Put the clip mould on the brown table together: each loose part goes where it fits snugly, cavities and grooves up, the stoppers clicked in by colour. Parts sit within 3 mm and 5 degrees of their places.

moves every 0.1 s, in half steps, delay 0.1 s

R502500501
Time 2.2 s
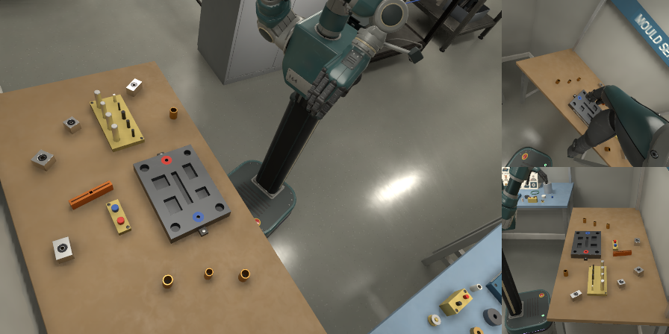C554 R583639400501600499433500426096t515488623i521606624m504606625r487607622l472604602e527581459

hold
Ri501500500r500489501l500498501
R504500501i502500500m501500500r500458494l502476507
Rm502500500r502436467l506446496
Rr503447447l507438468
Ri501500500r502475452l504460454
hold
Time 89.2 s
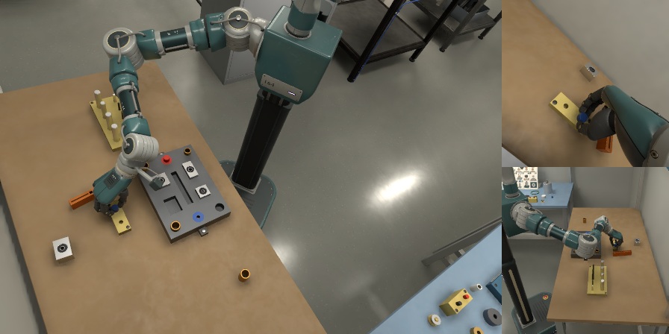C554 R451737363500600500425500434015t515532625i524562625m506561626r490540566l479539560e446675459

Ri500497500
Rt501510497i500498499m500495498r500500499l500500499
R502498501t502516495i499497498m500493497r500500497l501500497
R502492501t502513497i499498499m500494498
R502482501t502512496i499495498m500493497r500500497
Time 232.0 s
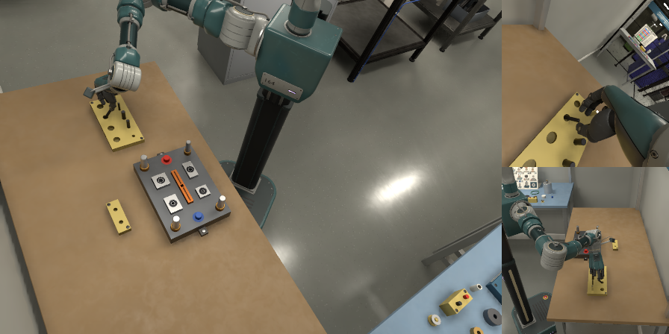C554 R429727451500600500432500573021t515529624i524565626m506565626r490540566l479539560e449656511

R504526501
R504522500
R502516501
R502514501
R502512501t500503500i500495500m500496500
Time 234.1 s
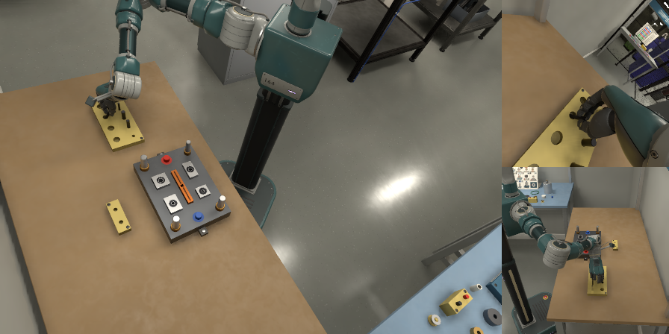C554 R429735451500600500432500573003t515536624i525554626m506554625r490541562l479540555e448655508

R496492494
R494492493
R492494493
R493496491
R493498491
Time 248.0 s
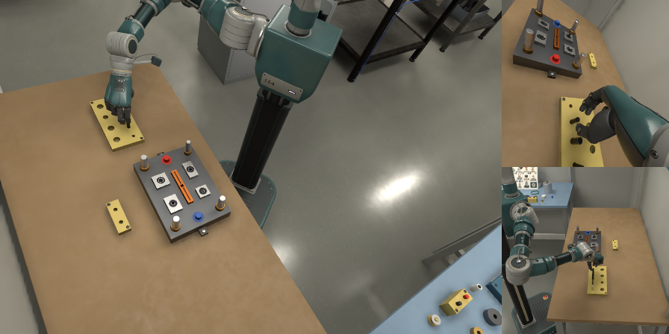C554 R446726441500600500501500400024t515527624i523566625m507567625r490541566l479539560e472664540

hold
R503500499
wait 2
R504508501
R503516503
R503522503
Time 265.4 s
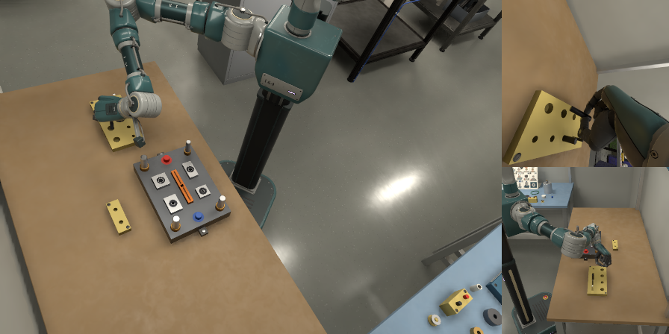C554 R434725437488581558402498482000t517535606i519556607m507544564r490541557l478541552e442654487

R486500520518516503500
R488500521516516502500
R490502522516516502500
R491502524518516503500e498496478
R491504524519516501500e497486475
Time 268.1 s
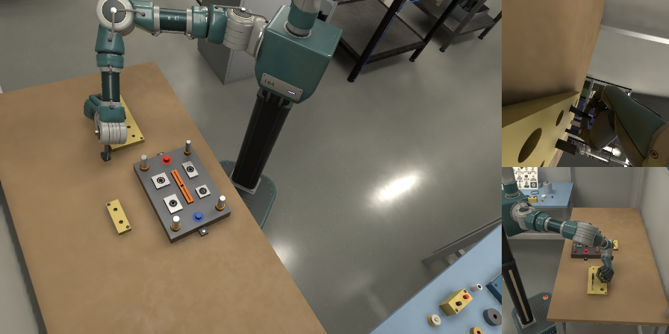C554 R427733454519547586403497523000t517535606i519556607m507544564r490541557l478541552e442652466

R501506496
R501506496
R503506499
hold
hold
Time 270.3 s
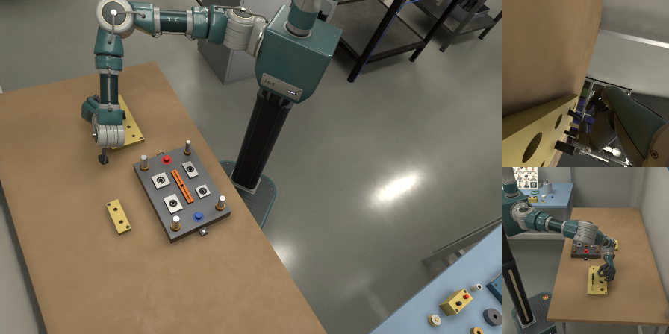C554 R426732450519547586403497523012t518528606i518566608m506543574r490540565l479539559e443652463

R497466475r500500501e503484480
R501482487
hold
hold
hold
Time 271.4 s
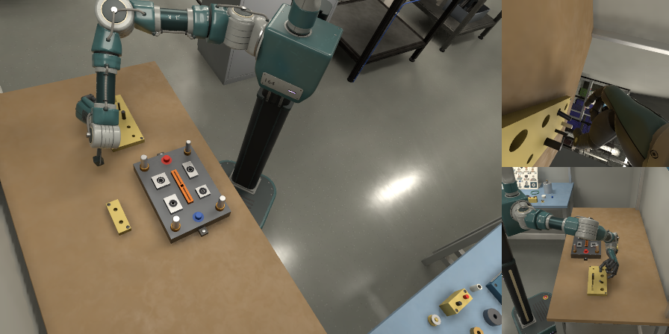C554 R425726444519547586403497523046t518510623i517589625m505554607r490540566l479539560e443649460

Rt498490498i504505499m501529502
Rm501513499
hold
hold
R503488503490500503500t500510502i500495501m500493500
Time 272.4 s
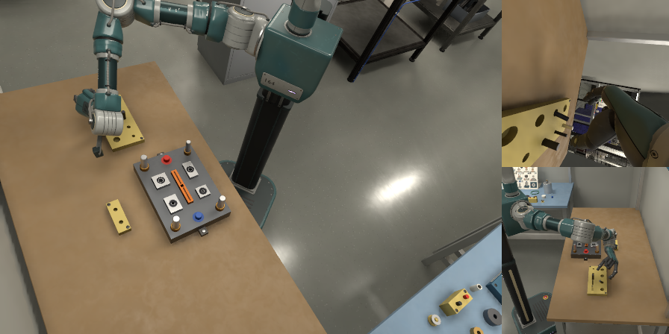C554 R425722445516562577403498522074t515504625i523592626m506594626r490540566l479539560e442647472

R508488514463498507500t500512500i500489500m500488500e506522592
R507490515463498507500t500510500i500489500m500488500e511530594
R508494518463498507500t500509500i500489500m500487500e516530592
R508494518463498507500t500509500i500488500m500487500
R508498518463498507500t500509500i500494500m500494500
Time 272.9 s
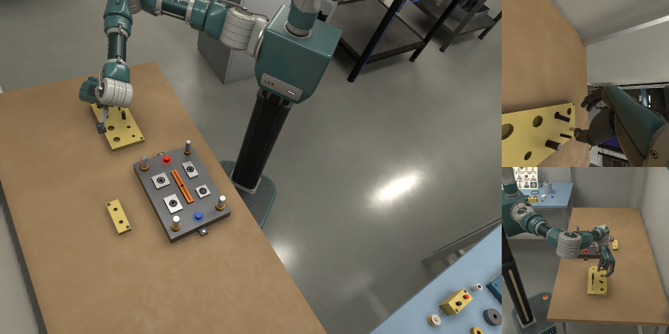C554 R426721448510585551402499521041t515519625i523575626m506575626r490540566l479539560e444651496

R508500518463498507500t500504500i500494500m500495500e530526584
R509504516463498507500t500502499i500497499m500497499e536520580
R507504515463498507500t501509497i500492498m500493498r500501498l500500498e542520576
R506506513463498507500t500501500i500499500m500499500r500501500l501500500
R505510510464498505500m500501500
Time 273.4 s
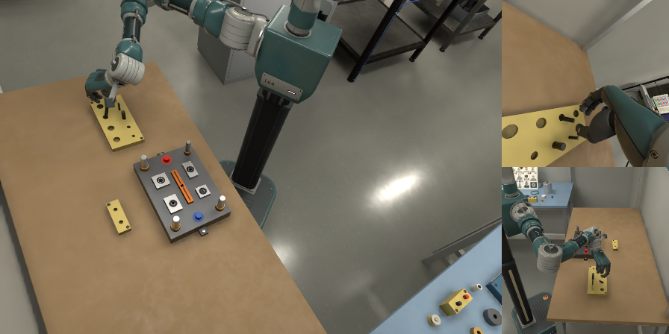C554 R427722451503598520402499519022t515528624i523565625m506565625r490540566l479539559e452657518

R505514508473498505500m500503501r500500501l500500501
R505516504484500502500
hold
R501504498
hold
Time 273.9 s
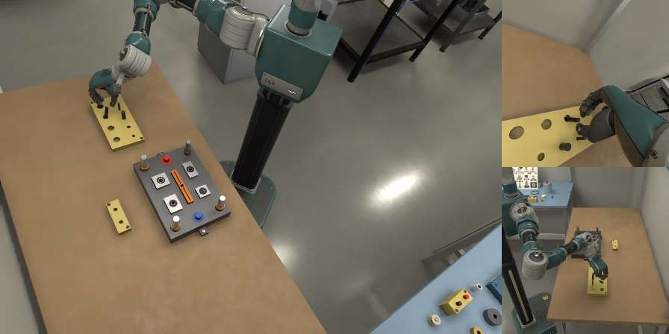C554 R427725452500600500402500519023t515528625i523566626m506566625r490541566l478539560e460661528

hold
hold
R500510504
R498520506500498500500
R499526504
R502524501
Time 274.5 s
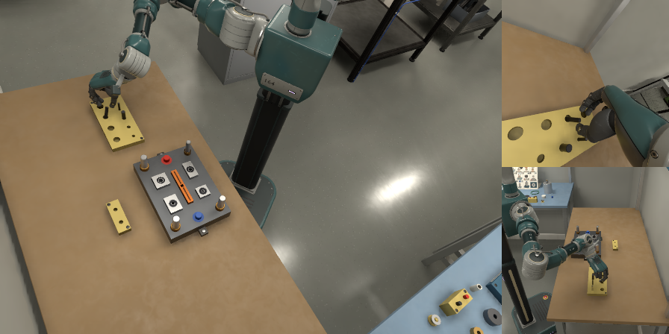C554 R427727452500600500402500518023t515528625i523566626m506566625r490541566l478539560e460660528

R504522500
R502518501
R502514501
R503512499t500505500i500497500m500497500
R503508499t500507500i500494500m500495500
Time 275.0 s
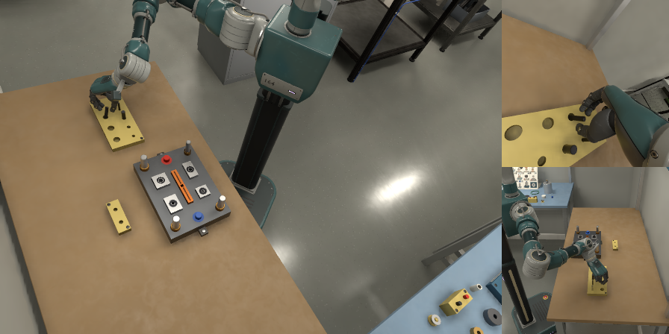C554 R427733452500600500402500518023t515528625i523566626m506566625r490541566l478539560e458659527

R502506501m500495500
R502502501t500506500i500494500m500495500
Rt500506500i500494500m500495500
Rt500505500i500494500m500495500
Ri500497500m500494500
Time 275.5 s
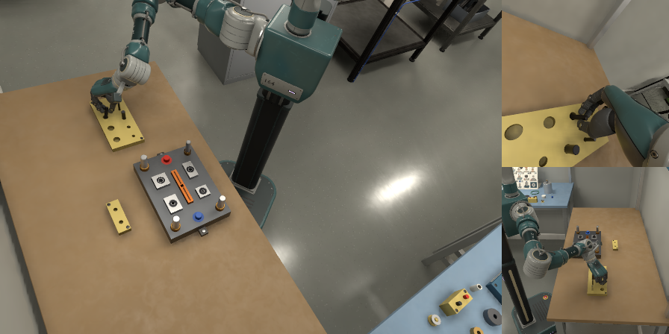C554 R427734452500600500402500518007t515536625i524558626m506559626r490541566l478539560e458659526

Rt500504499i500497499m500499499
Rt501509497i499496498m500498498r500500499l501500499
Rt501511496i499495498m500498498r500500497l501500497
Ri499494498m500495498
Rt501509497r500500497
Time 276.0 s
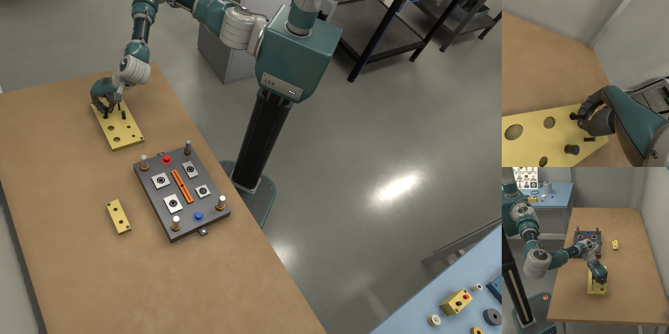C554 R427734452500600500402500518004t515538625i524557626m506557625r490541565l479539559e458659526

Rr500500497l500500498
hold
R503498499r500500497l500500498
R501496496r500500497l500501498
R501494492
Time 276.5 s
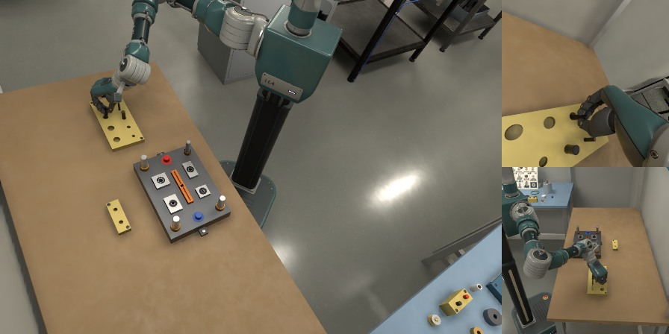C554 R427734452500600500402500518003t515538625i524556626m507557626r490540560l479539555e458659526

R501494492
R500494489r500501499l500501498
R500494489
R501496487t501508498
R500498489t501507498i499496499m499497499r500501500l501500500
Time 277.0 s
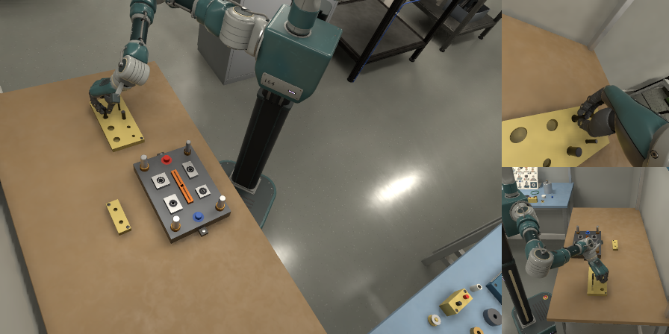C554 R426733450500600500402500518002t515538625i524555626m507556625r490541558l478541552e457659524

R502500490i499497499l501500501
R501500492r500500501
R500500494l500499501
hold
R503496499
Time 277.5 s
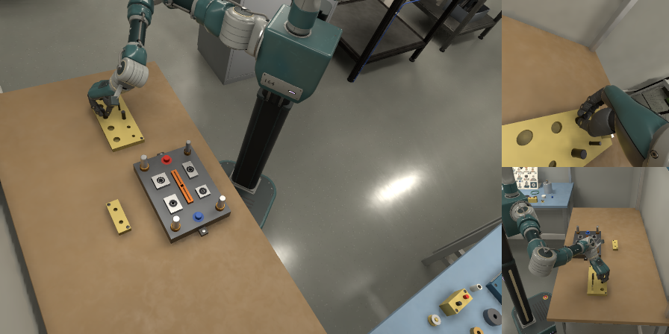C554 R426733448500600500402500518002t515538625i524555626m506556625r490541559l479541553e455658522

R504490501
R503484503
R503478503
R504474501
R503470499
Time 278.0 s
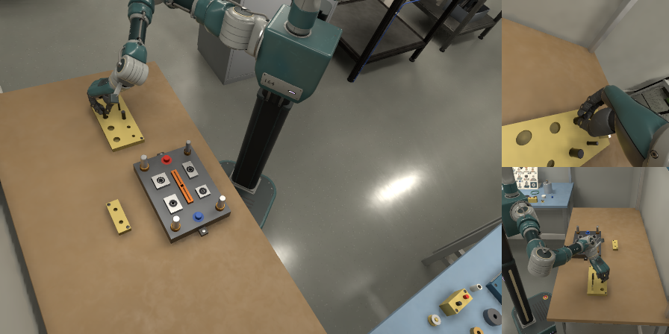C554 R426730448500600500402500518002t515539624i524555626m506556625r490541559l479540553e456659524

R502474501
R502482501
R502492501
Rt500506498m500496498
hold
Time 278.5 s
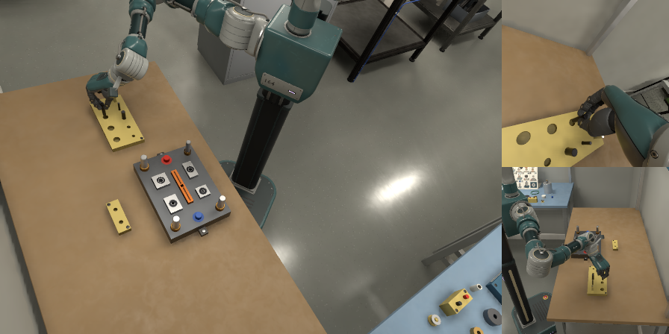C554 R426725448500600500402500518002t515539624i524555626m506556625r490541559l479540553e457659525

Rt500507498i499496499
hold
hold
R503480497
R505462491500498500500
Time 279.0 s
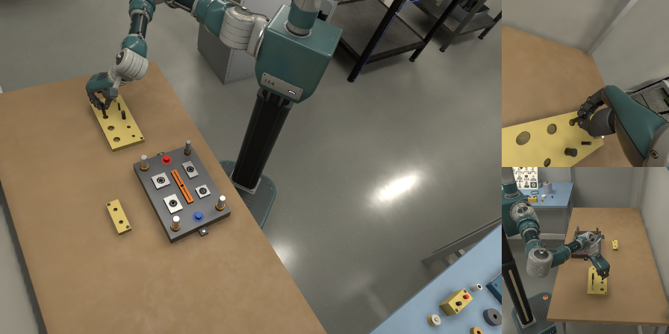C554 R426725448500600500402500518001t515538625i524554626m506556625r490541559l479540553e457659525

R514444473500494500500r499501499l500501500
R525438452502492501500
R537442426502490501500t500508498
R547454411504488501500l500500499
R558468404504488501500r500500499
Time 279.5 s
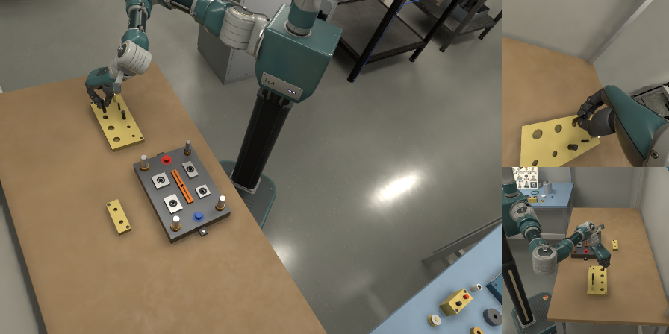C554 R430712438500600501401499513001t515538625i524554626m506556625r490542558l478541553e452657518

R568478406501488503500
R577486411501488503500
R584492421502488501500e478464389
R591496430502488501500
R598496439502488501500
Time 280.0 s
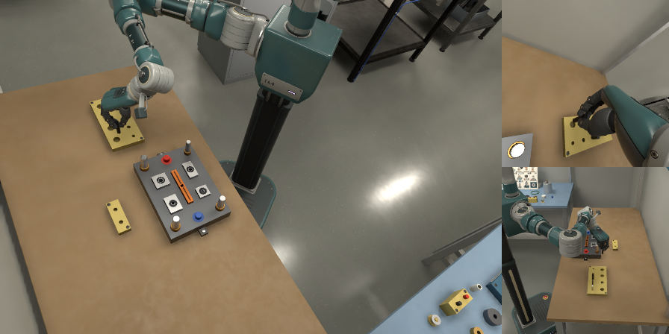C554 R448707414498600503400498502001t515539625i524554626m506556625r490542558l478541552e442648488

R605500448502488501500
R610500458502488501500
R615502469502488501500e523474384
R616506478502488501500e537452381
R614508488502488501500e549452384
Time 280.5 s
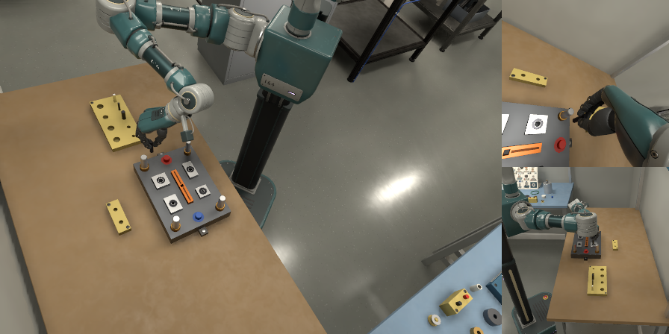C554 R475707401496600504401496491001t515539625i524554626m506556625r490542558l478541552e445642456

R608512496502490501500e557462391
R591520503502492501500e555476407
R569524505502492501500e543494431
R539526504e524510460
R516526504
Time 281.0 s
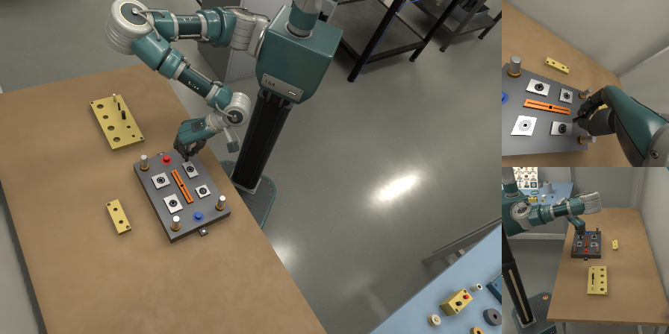C554 R501712399494600505402495482001t515539625i524554626m506556625r490542558l478541552e459633429

hold
R502504501
hold
hold
hold
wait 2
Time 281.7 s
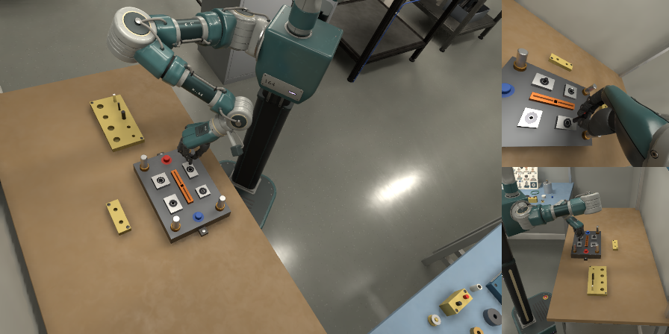C554 R502715400494600505402495481001t515539625i524554626m506556625r490542558l478541552e460636426

R504502501
R504506501497500501500
R504508500496500500500t500508497i498495498
R506510500
R506510502496500499500
R504510501496500500500
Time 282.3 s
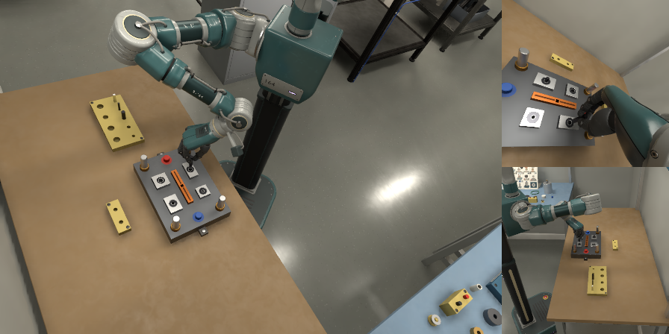C554 R503718400494600503402495481001t515539624i523554626m506556625r490542558l478541552e460638425

R504510501
R504510500
R504510500
R504510501
R504510501498500499500
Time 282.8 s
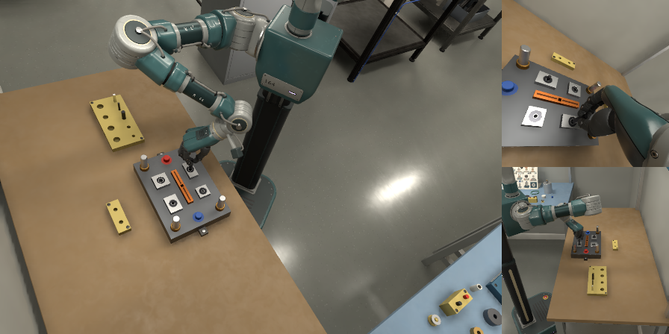C554 R503720399494600501402494481001t514539624i523554626m506556625r490542558l478541552e461639424

R502510501
R501510503
R499508504
R501506503
R504498501
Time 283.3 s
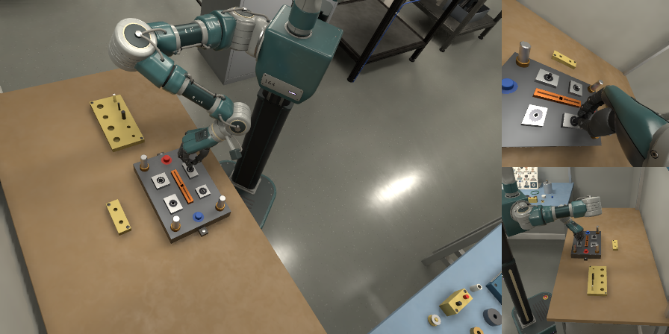C554 R503723400494600501402495481001t514539624i523554625m506556625r490542558l478541552e460641424

R504498501
hold
hold
hold
hold
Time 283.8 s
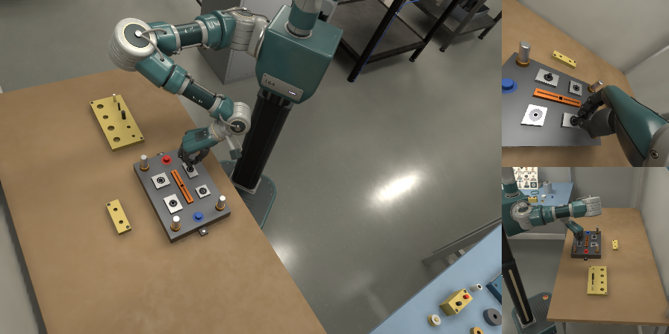C554 R503722400494600501402495481001t514539624i523554625m506556625r490542558l478541552e460641424

R502486501
R502474501
R502466501
R501468503
R502480501
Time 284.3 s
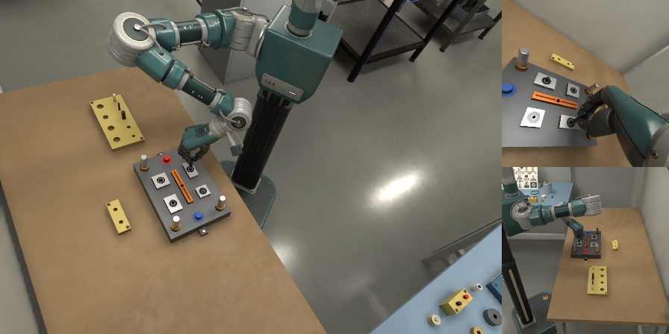C554 R503717400494600500402495481001t514539624i523554625m506556625r490542558l478541552e460639426

hold
hold
hold
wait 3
R504500501
R504506501
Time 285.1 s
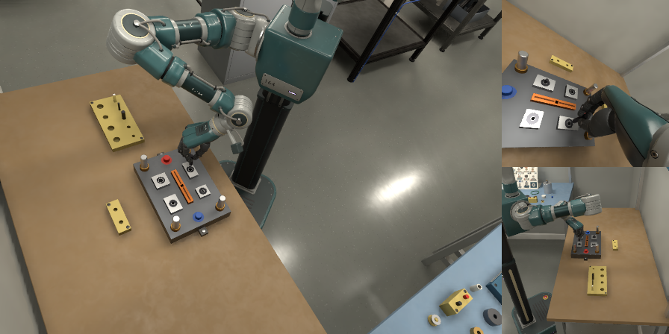C554 R502716400494600501402495481001t514539624i523554625m506556625r490542558l478541552e459637427

R504510500
R504510500499500502500
R504510500
R504512501
R504512501
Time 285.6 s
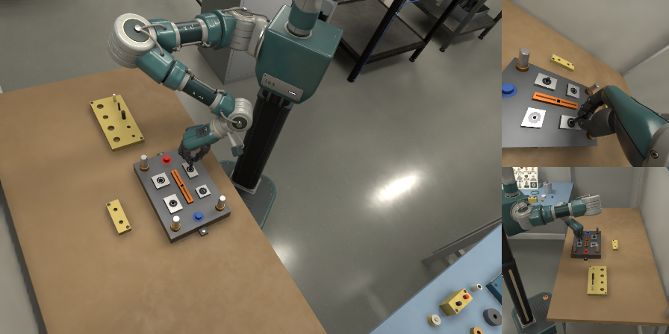C554 R503719399494600500402494481001t514539624i523554625m506556625r490542558l478541552e460639425

R504510501
R504510500
R504510501
R502510501
R499508502
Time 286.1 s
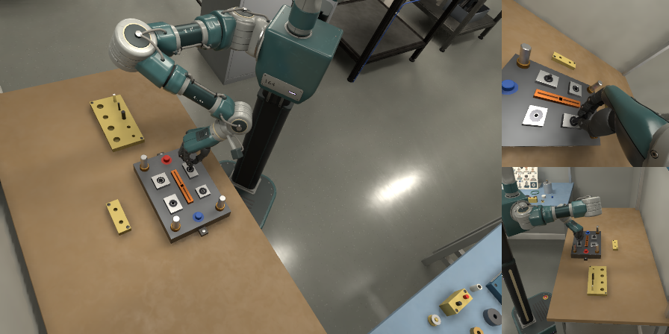C554 R503722400494600501402494481001t514539624i523554625m506556625r490542558l478541552e461641424

R499506504
R499504504
R504498500
hold
hold
